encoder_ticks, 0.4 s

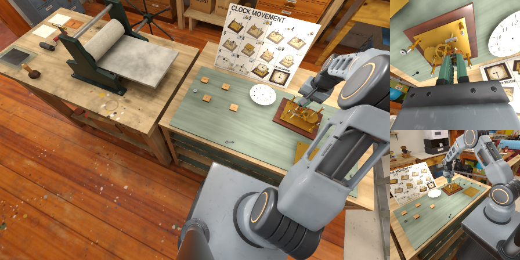R joints 8 40 89 0 51 8, 569 -70 134, 0 0 -100, 27 96 0, 11. Torso joints 522. Base. Camera -3 191 729, 40 17 -90, 39 -92 0
2137,2502,3057,2047,2633,2134,11,522,0,0,2048

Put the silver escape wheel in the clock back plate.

2137,2543,3062,2047,2587,2134,0,523,0,0,2048
